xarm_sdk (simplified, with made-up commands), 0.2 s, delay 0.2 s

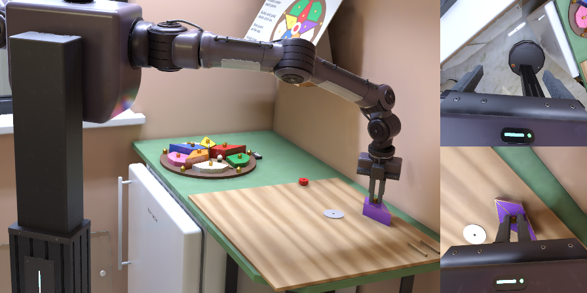R 311 -747 61, 12 -1 -99, -6 -100 0, 11. L 358 216 415, 0 0 -100, 0 -100 0, 110. Base. Camera -1447 -763 755, 92 24 -32, 27 -96 5
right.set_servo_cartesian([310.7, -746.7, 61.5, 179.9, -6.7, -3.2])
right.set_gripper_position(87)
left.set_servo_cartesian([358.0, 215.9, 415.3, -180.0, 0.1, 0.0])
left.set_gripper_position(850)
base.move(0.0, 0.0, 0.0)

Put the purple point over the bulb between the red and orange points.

right.set_servo_cartesian([310.8, -746.7, 72.9, 180.0, -6.6, -1.7])
right.set_gripper_position(1)
left.set_servo_cartesian([358.0, 215.7, 415.2, -180.0, 0.1, 0.0])
